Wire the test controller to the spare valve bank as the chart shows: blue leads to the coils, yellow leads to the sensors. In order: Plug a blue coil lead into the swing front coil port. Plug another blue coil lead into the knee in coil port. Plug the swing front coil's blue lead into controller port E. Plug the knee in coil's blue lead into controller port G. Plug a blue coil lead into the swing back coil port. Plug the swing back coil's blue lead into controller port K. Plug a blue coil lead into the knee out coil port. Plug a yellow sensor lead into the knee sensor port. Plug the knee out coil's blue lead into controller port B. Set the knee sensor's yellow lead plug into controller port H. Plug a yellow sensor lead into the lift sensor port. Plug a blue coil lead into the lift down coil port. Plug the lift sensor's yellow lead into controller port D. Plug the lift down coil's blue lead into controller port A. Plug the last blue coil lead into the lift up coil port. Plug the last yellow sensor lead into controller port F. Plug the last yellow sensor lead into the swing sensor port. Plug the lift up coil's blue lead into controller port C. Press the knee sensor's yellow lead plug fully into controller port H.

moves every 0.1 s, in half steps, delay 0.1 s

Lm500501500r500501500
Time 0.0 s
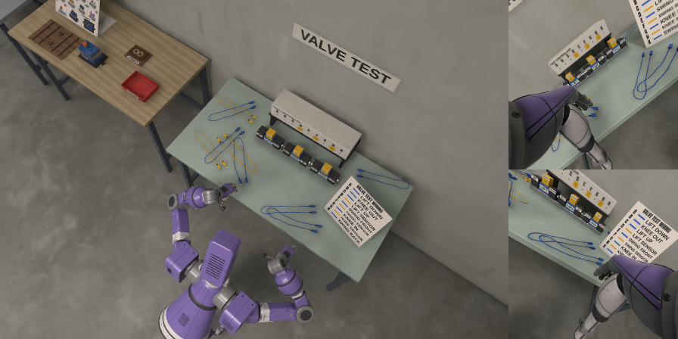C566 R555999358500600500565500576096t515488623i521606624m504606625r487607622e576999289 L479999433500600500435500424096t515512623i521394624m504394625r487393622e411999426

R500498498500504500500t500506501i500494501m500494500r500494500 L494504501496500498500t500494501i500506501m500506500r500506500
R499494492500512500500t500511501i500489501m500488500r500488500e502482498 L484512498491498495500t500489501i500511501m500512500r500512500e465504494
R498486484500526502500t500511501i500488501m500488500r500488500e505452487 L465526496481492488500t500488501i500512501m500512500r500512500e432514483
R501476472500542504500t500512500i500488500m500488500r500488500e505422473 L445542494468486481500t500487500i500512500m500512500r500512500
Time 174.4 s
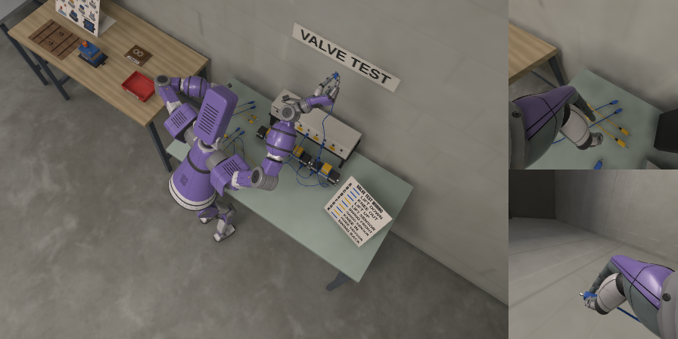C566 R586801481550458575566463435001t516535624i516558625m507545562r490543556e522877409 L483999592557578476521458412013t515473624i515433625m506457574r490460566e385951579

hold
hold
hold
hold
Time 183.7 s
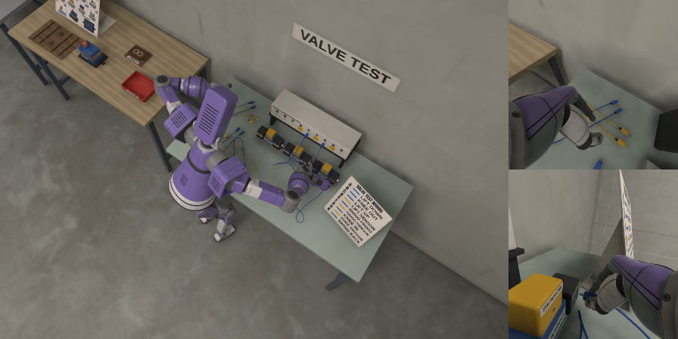C566 R623999466545587522575476438001t516535624i516558625m507545562r490543556e557957413 L483999592557578476521458412013t515473624i515433625m506457574r490460566e385951579

R502516502e503504512
R502510500e501502508
hold
R498502500
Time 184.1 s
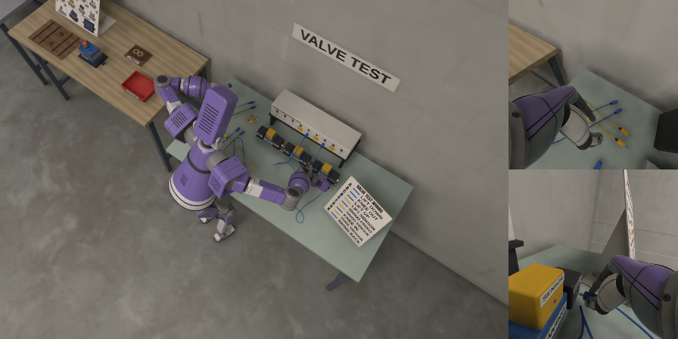C566 R624999466545587522575476438001t516535624i516558625m507545562r490543556e558957415 L483999592557578476521458412013t515473624i515433625m506457574r490460566e385951579

hold
hold
hold
R502498500
R502496502498500500500
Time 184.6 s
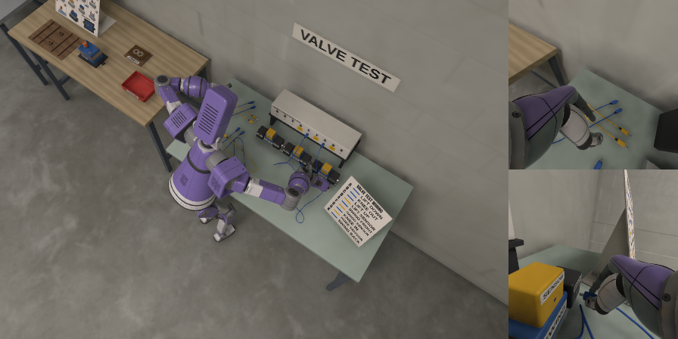C566 R624999466545587522575476438001t516535624i516558625m507545562r490543556e558957416 L483999592557578476521458412013t515473624i515433625m507457574r490460566e385951579

R502496504
R502498504
R505500506
R505500508
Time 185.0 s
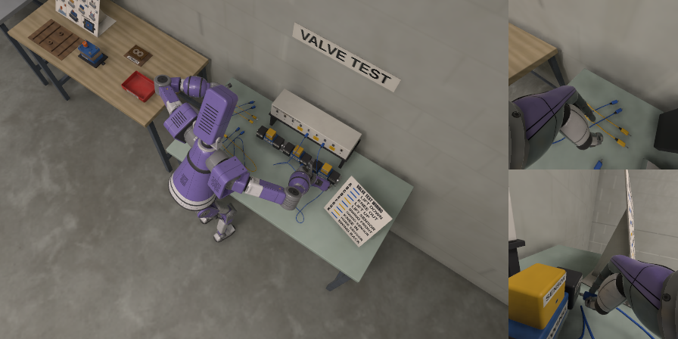C566 R624999466545587521575476439001t516535624i516558625m507545562r490543556e558957416 L483999592557578476521458412013t515473624i515433625m506457574r490460566e385951579

R505500508
R505500506
R505500508
R505500510
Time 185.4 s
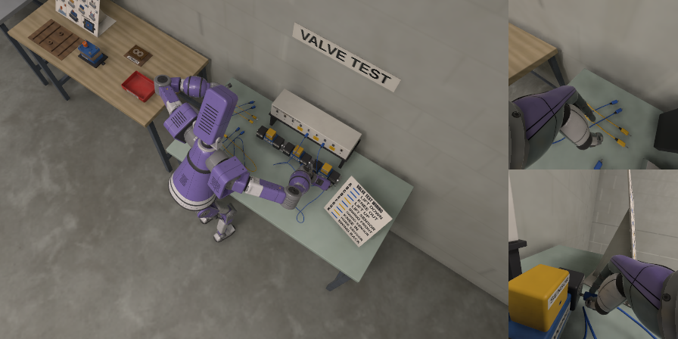C566 R625999467545587521575476439001t515535624i516558625m507545562r490543556e558958417 L483999592557578476521458412013t515473624i515433625m506457574r490460566e385951579

hold
Rt506521492
hold
hold
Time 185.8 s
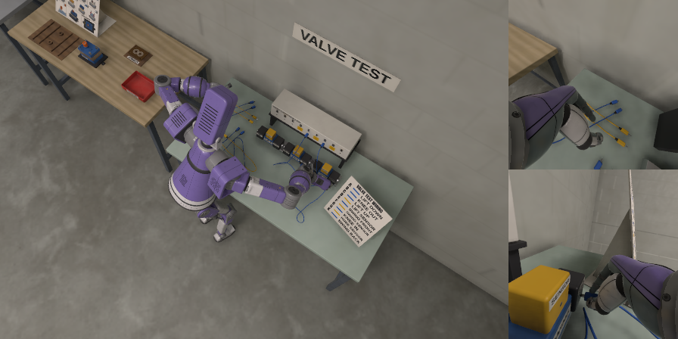C566 R625999467545587520575476438001t513536624i516559625m507545562r490543556e558958418 L483999591557578476521458412013t515473624i515433625m506457574r490460566e385951579

R498500504
R496500500
R493502495
R493502493
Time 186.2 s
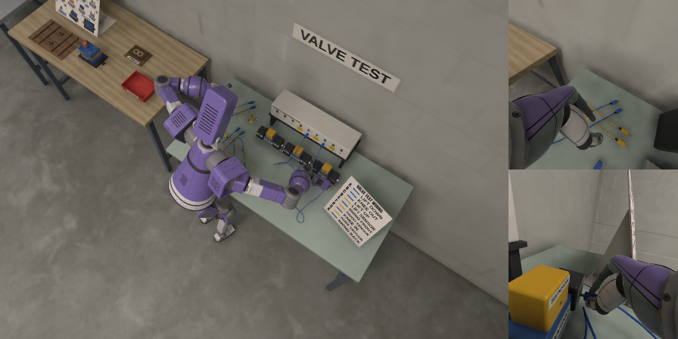C566 R625999467545587521575476439001t515536624i516558625m507545562r490543556e558957417 L483999592557578476521458412013t515473624i515433625m506457574r490460566e385951579

R493500491
R495500490
hold
hold
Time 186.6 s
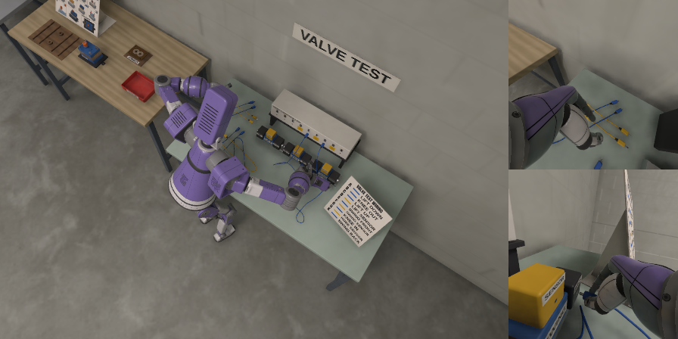C566 R624999466545587521575476439001t517535624i516558625m507545562r490543556e558957415 L483999592557578476521458412013t515473624i515433625m507457574r490460566e385951579

hold
R500498502500494500500e504488502
R502498502500488500500e506478501
R504496504502490500500
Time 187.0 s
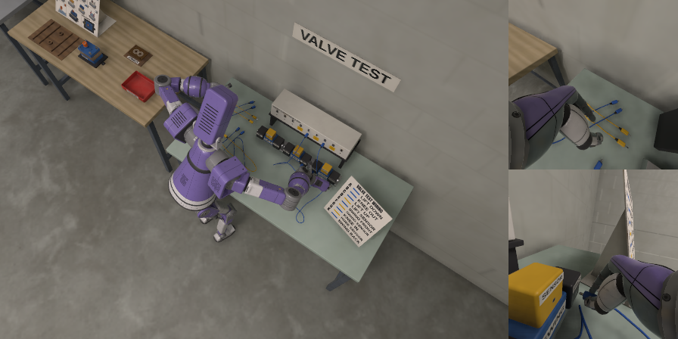C566 R624999466545587521576476440001t517535624i516558625m507545562r490543556e558956415 L483999592557578476521458412013t515473624i515433625m506457574r490460566e385951579

R504498504502494500500
R505500506e503494508
R505502506
R505500510
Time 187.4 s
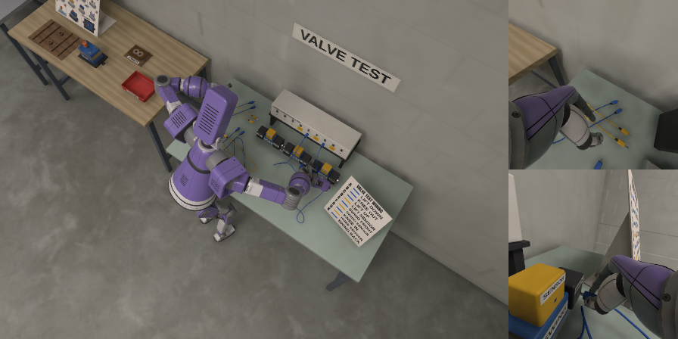C566 R624999466544587524579476444001t517535624i516558625m507545562r490543556e559954416 L483999592557578476521458412013t515473624i515433625m506457574r490460566e385951579

R505500506
R507498507
hold
hold
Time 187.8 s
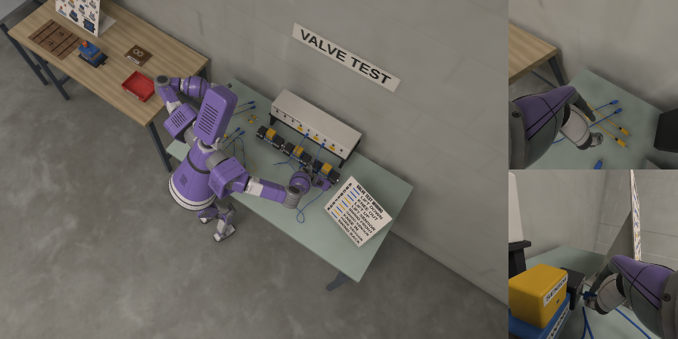C566 R625999467543587524579476444001t516536624i516558625m507545562r490543556e559954417 L483999591557578476521458412013t515473624i515433625m507457574r490460566e385951579

hold
R500500502
R498500496
R495500492
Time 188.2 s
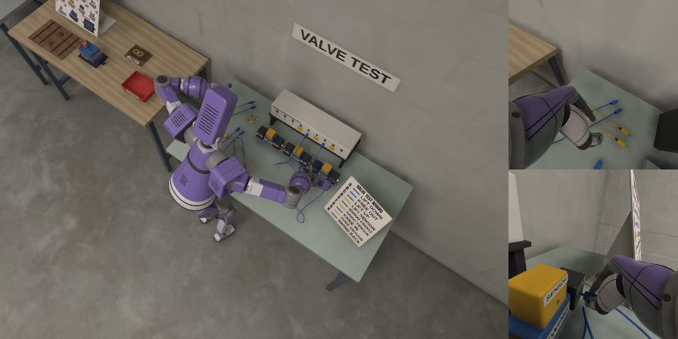C566 R625999467543587524579476444001t516535624i516558625m507545562r490543556e559954417 L483999591557578476521458412013t515473624i515433625m506457574r490460566e385951579

R495500490
R493500493t501522491
R495500492e502492500
hold
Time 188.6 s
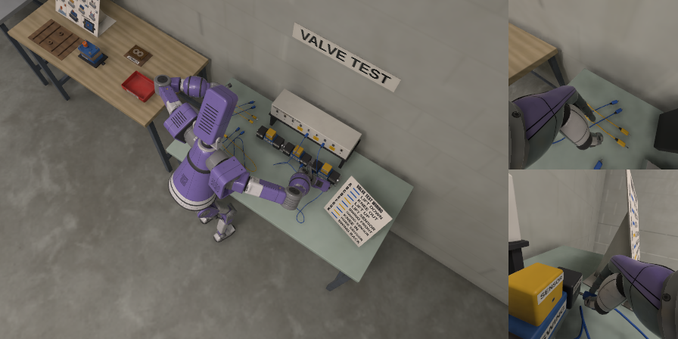C566 R624999466543587525579476444001t517535624i516558625m507545562r490543556e558953415 L483999592557578476521458412013t515473624i515433625m506457574r490460566e385951579

hold
hold
R500502502498504500500
R501504506496508502500
R503504510496506502500
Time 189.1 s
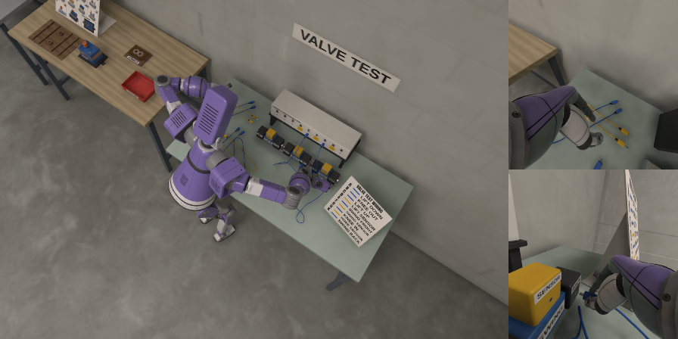C566 R624999465544587524579476443001t516536624i516558625m507545562r490543556e559952416 L483999592557578476521458412013t515473624i515433625m506457574r490460566e385951579

R505502510
R505500508498502500500
R505500508
R505500508
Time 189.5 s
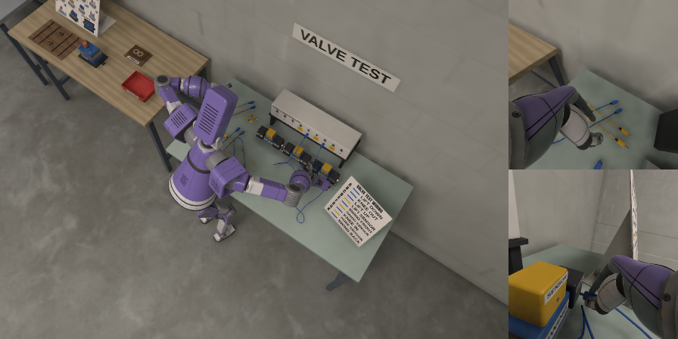C566 R625999467544588521577476441001t516536624i516558625m507545562r490543556e560953419 L483999592557578476521458412013t515473624i515433625m506457574r490460566e385951579

R505500506
R503500506
R503500508
hold
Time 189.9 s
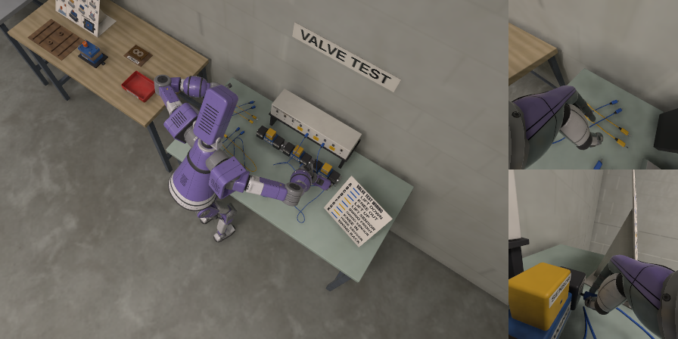C566 R625999468544588520577475441001t516536624i516559625m507545562r490543556e560953420 L483999591557578476521458412013t515473624i515433625m506457574r490460566e385951579

hold
hold
R501500506500500500500t503526489i505474488
R501500508500502500500t503527488i505473487
R501500512502504500500
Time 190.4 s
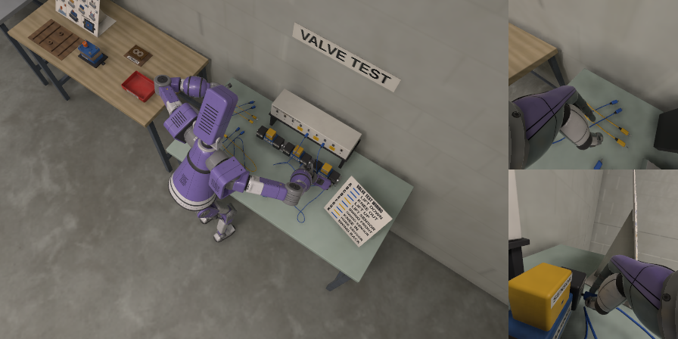C566 R626999468544588520576475440001t516536624i516558625m507545562r490543556e560954421 L483999591557578476521458412013t515473624i515433625m507457574r490460566e385951579

R501498514502504500500
R504498516500504500500i505472486
R504500518500504500500
R504502520
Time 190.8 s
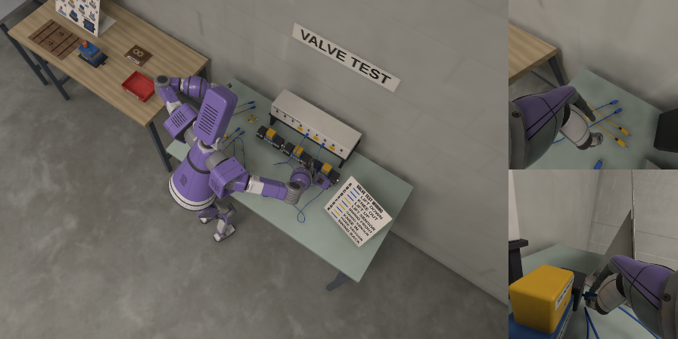C566 R626999468544588518574475437000t514536624i516559625m507545562r490543556e560954423 L483999591557578476521458412013t515473624i515433625m506457574r490460566e385951579

R504502522
Rt507525489
hold
hold
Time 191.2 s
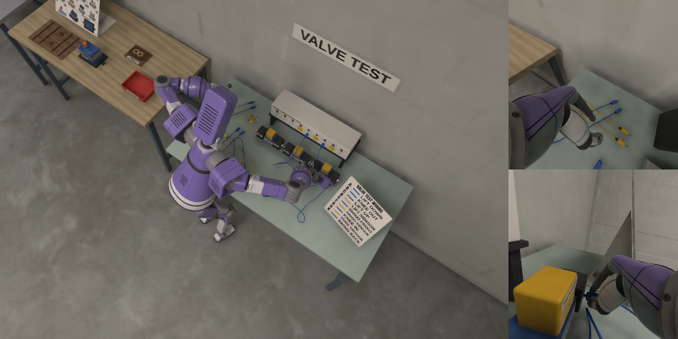C566 R626999469545588517573475436000t512538623i516560625m507545562r490543556e560954425 L483999591557578476521458412013t515473624i515433625m506457574r490460566e385951579

R499502512
R497502508t507519493i504478491
R497504506502496500500t502507498i501492498
R499504506502494500500t499500500i499500500
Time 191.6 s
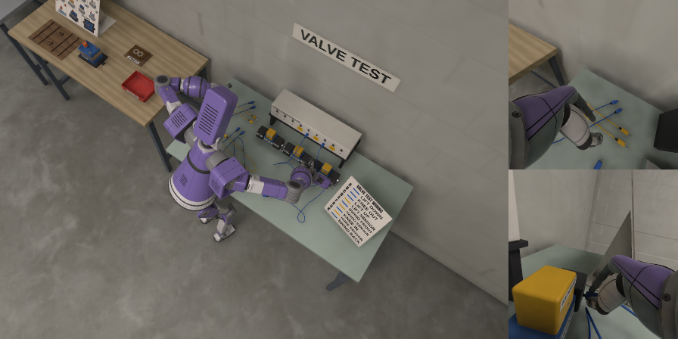C566 R626999469545588517573475436000t513538623i519560626m507545562r490543556e560954424 L483999591557578476521458412013t515473624i515433625m507457574r490460566e385951579

R500504504502492500500t499498500i498501500
R502506496502490500500t499498500i499501499
R499508488502488500500t500497500i499501499
R498508482500488500500t501493500i499504499m500500502r500499502
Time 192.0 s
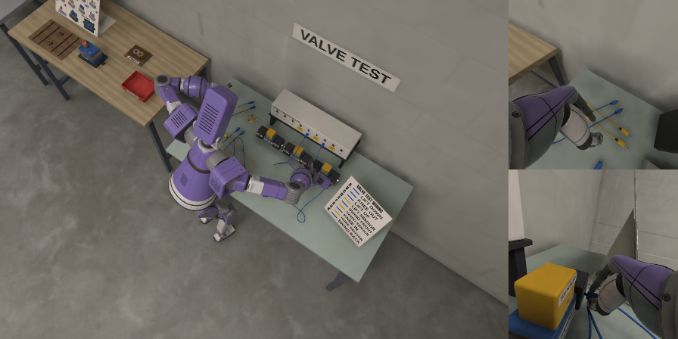C566 R626999469544587521577476440004t512535623i516563626m507545562r490543556e560954422 L483999592557578476521457412013t515473624i515433625m506457574r490460566e385951579

R499506486500492500500t502491501i499505500r500499505
Ri500503500m500500505r500499505
R500500500t502497501m500499508r500499506
Rr500499505
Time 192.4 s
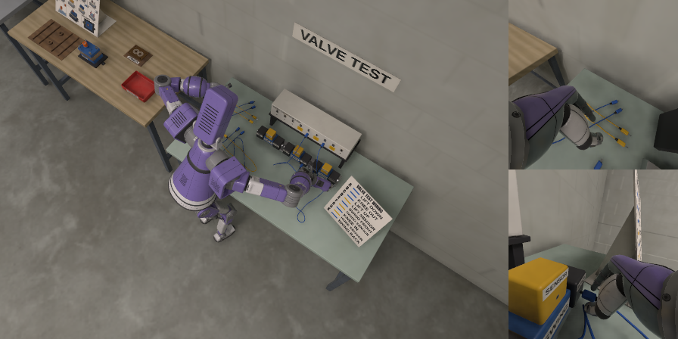C566 R625999467543587523579476444014t513527624i515567625m507545566r490542561e559954419 L483999592557578476521458412013t515473624i515433625m507457574r490460566e385951579

Rm500501504r500499504
Rt501500500m500500502
R500498500t501504500i500498500m500500503r500499501
Rt501506500i500495500
hold
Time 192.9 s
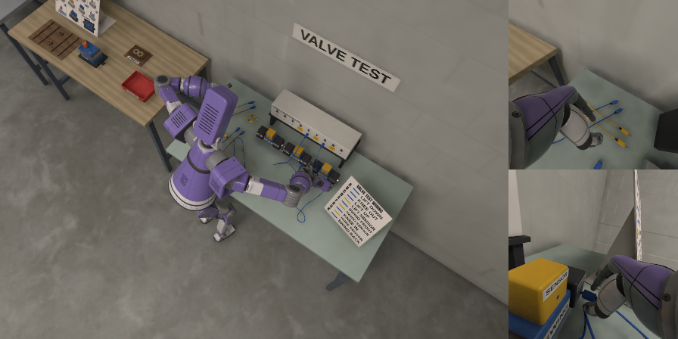C566 R625999467543587523579476444013t515527625i515567625m507544572r490540566e559954419 L483999592557578476521458412013t515473624i515433625m506457574r490460566e385951579

Rt500505500i500495500
Rt499505500i500495500
Ri500495500
Rt500500499i501495500
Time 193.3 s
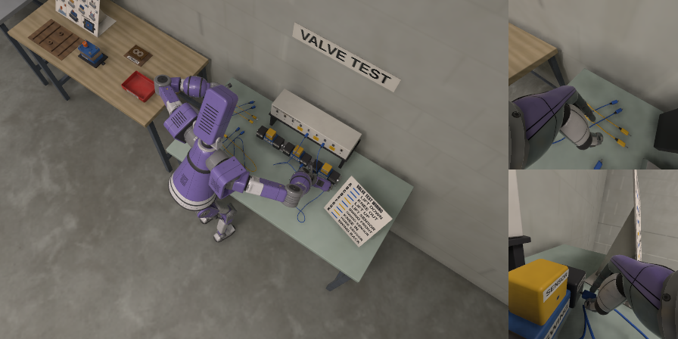C566 R625999467543587523579476444004t515533625i515561626m507544574r490540566e559954418 L483999592557578476521458412013t515473624i515433625m506457574r490460566e385951579

Rt502511496i502490496m500499499r500500499
Rt503522491i504480491m500500497r500500497
Rt503531486i505473486
R500500502t503529487m500500497r500500497
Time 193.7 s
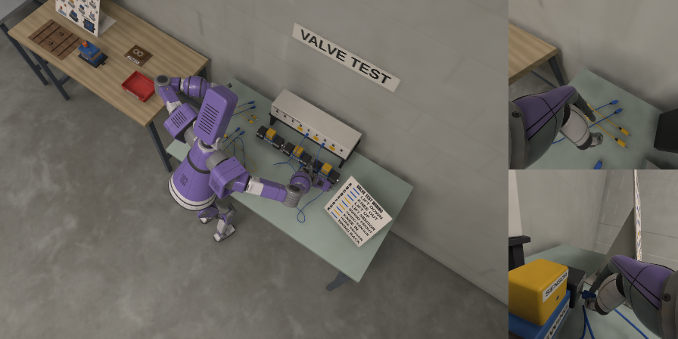C566 R625999467543587523579476444001t516535624i516559625m507544573r490540565e559954418 L483999592557578476521458412013t515473624i515433625m506457574r490460566e385951579

R501500506t503528488m500500497r500500497
R503498508m500500497
R503498510m500500497r500500497
R503500512
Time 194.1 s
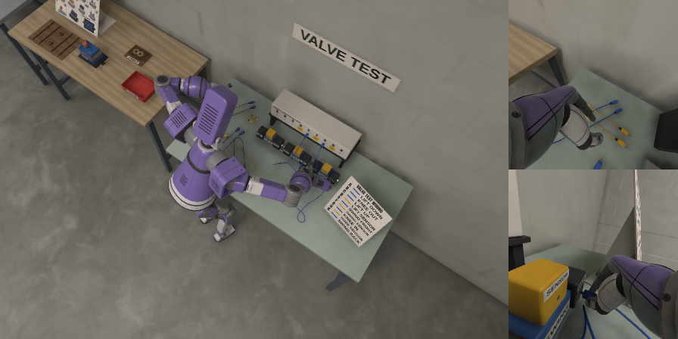C566 R626999467543587522579475444000t515536624i516559625m507544569r490540561e559954419 L483999591557578476521458412013t515473624i515433625m506457574r490460566e385951579

R501500514t505527488m500500497r500501497
R502500516
R506498517
R508498517t506527488m500500497r500501499
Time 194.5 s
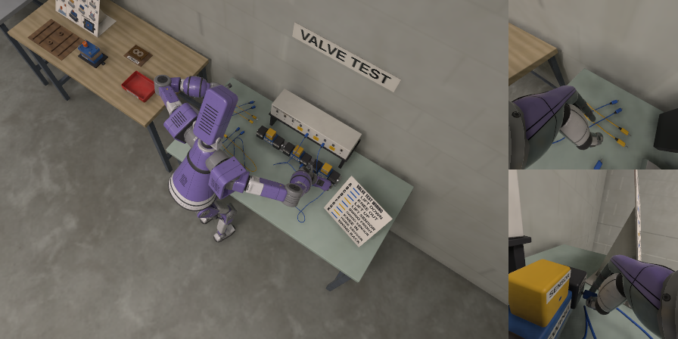C566 R626999468543587522579475443000t514537624i516559625m507544566r490541558e559954420 L483999591557578476521458412013t515473624i515433625m506457574r490460566e385951579

R506498517
hold
Rm500501499r500501499
hold
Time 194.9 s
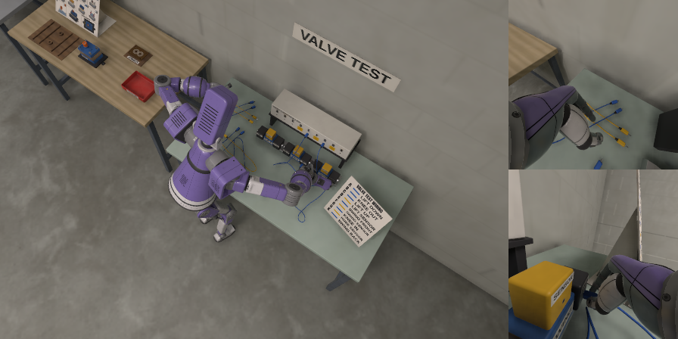C566 R627999468543587522579475443000t513537623i516559625m507544563r490542557e560954421 L483999591557578476521458412013t515473624i515433625m507457574r490460566e385951579

hold
R501500508
R499500506t506521492i504479491
R498500504t502507498i501493498
R500500504t499499500i499500500
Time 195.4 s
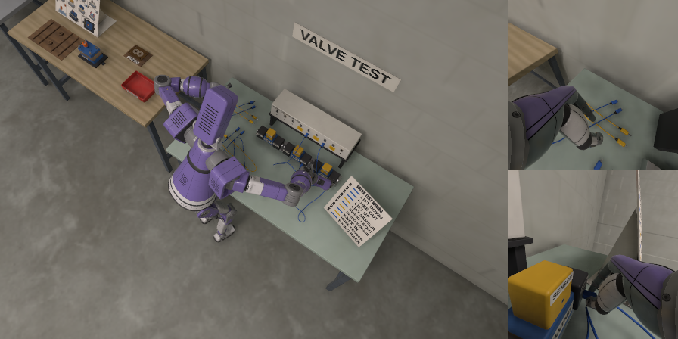C566 R626999468543587522579475443001t515537624i521559626m507545563r490543556e560954420 L483999591557578476521458412013t515473624i515433625m506457574r490460566e385951579

R500496504t498499500i496501500
R496492498500498502500t499498500i499501500
R489478493500496504500t500498499i499501499
R481462488499492510500t500493500i498505499m500499502r500499502
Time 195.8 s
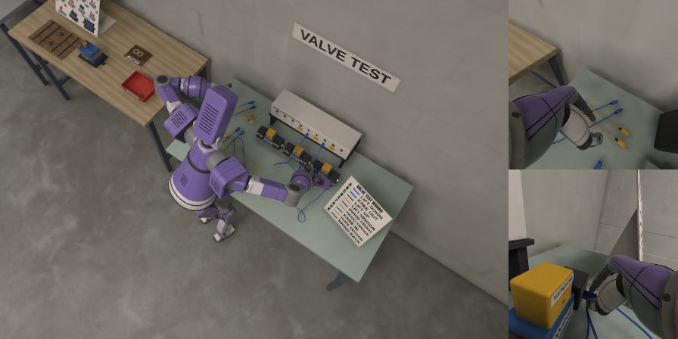C566 R626999468542588523580476444004t513534624i517562626m507545563r490543556e560954419 L483999592557578476521458412013t515473624i515433625m507457574r490460566e385951579

R469442489496478521500t501493500i498506499m500499506r500499505
R455430493493462533500t501494501i499504500r500498506
R445434494492450535500m499500505r500498506
R436444489491444533500m499501504r500499505
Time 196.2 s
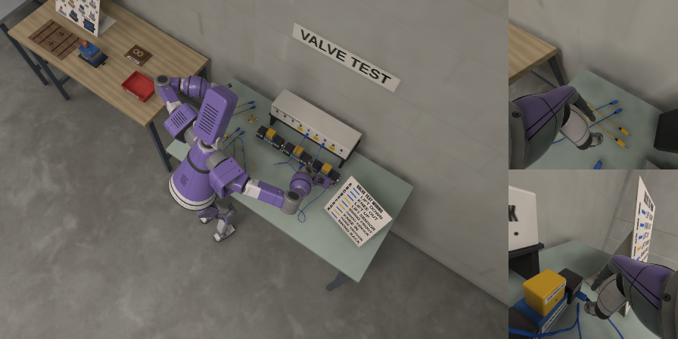C566 R618999467522594526592489462013t514527624i515567625m507544568r490541561e557945407 L483999592557578476521457412013t515473624i515433625m506457574r490460566e385951579

R429460475493440527500
R422472464498440518500t501500500m500500502r500500502
R416488449503444512500m500500502r500500501
R413498437509448509500m500500502
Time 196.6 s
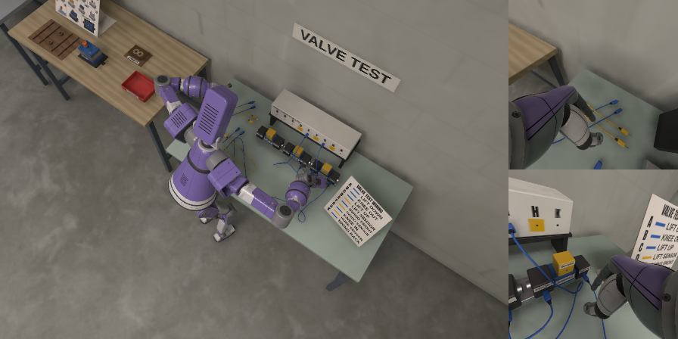C566 R601999461496597525600504503014t515526624i515567625m506544571r490540565e546941388 L483999592557578476521457412013t515473624i515433625m506457574r490460566e385951579

R414506429515454504500m500500502
R417510422520460502500
R428512425522470502500e395510439
R443512436520480500500m500500501e415506459
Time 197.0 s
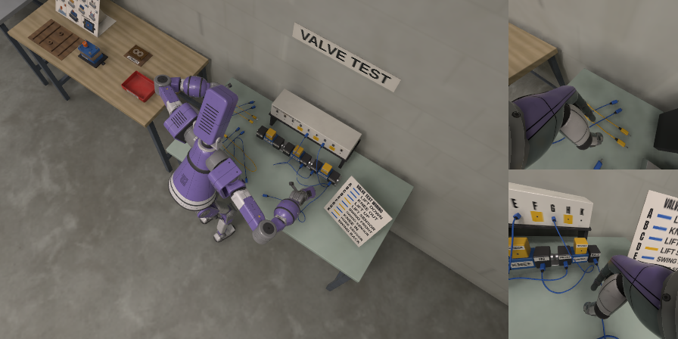C566 R583999446484593532594504534014t515527624i515567625m506544573r490540566e525945369 L483999592557578476521457412013t515473624i515433625m506457574r490460566e385951579

R461512456514488501500
R477508472508494499500
R491504487504496500500
hold
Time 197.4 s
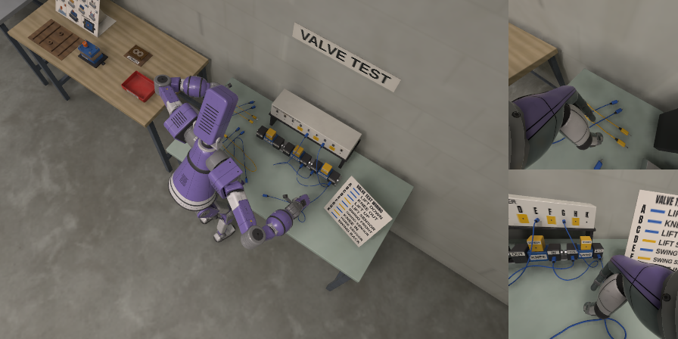C566 R576999438482590539591500541014t515527624i515567625m506544574r490540566e512945363 L483999592557578476521458412013t515473624i515433625m506457574r490460566e385951579

hold
hold
hold
R498496504504502504500
R499490512509508507500
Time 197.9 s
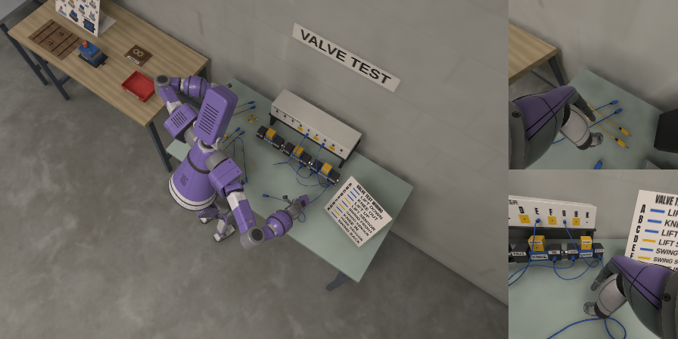C566 R576999438482590540591500542014t515527624i515567625m506544574r490540566e511946363 L483999592557578476521458412013t515473624i515433625m506457574r490460566e385951579

R500484522515512512500
R499476532522516516500
R500466542528522521500e510492503
R501458548535526528500e515488504
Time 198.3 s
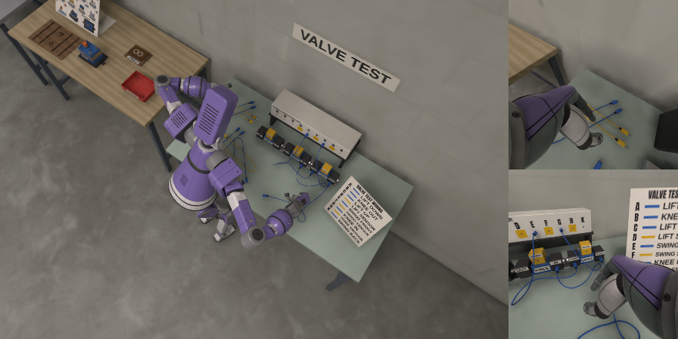C566 R576999443478582553594504533014t515527624i515567625m506544574r490540566e512946363 L483999592557578476521458412013t515473624i515433625m506457574r490460566e385951579

R502452554542530536500e517490506
R504448556545532542500e517492506
R506438558549536547500e515496506
R510432557554540555500e517490506
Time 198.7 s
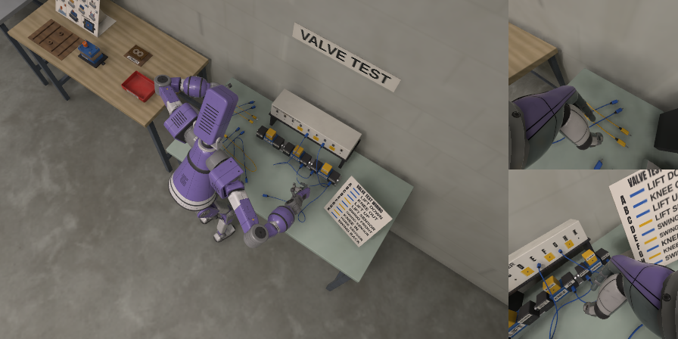C566 R576999456474555579596524515014t515527624i515567625m506544574r490540566e515944364 L483999592557578476521458412013t515473624i515433625m507457574r490460566e385951579

R512434557557542562500
R518432554560544570500
R521436548558544576500
R525438542561548586500
